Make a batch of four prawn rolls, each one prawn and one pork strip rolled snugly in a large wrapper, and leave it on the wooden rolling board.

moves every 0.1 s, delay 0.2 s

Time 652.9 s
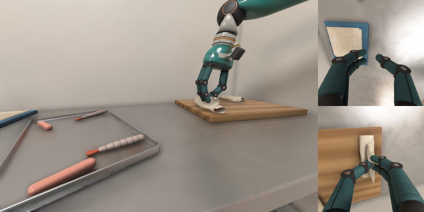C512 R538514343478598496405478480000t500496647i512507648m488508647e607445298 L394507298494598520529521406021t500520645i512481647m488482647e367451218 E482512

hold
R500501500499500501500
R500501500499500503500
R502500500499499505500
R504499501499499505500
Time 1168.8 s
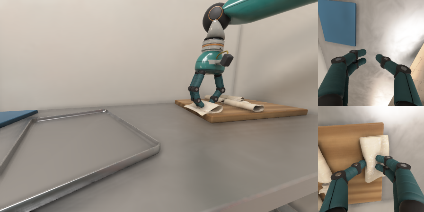C512 R536518344495600498402495479022t500479646i512519646m488518646e601449304 L385495279494598516536517408021t500520645i512481647m488481646e367446198 E482512

R500500500
hold
hold
R501500500501500498500t500497500i500503500m500503500
R502499500502500495500e495495501
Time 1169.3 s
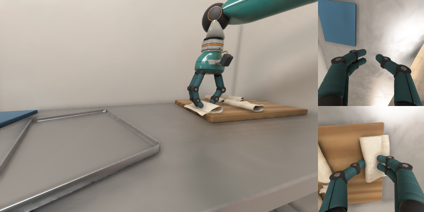C512 R536519344495600499402495479027t500477646i512522646m488522646e601449304 L385495279494598516536517408021t500520645i512481646m488481646e367446198 E482512

R501499500501500496500
hold
Rm500501500
hold
hold
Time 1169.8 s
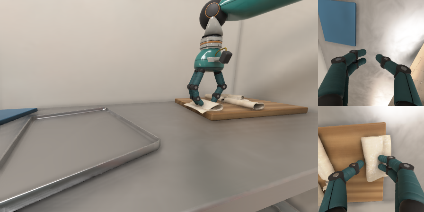C511 R537513348500600500402500479033t500474646i512524646m488524646e600443309 L386490282494598516536517408021t500520645i512481646m488481646e368442202 E482512

R501500500
R502500501
R502500500
R502500500
R502499500
R503499501
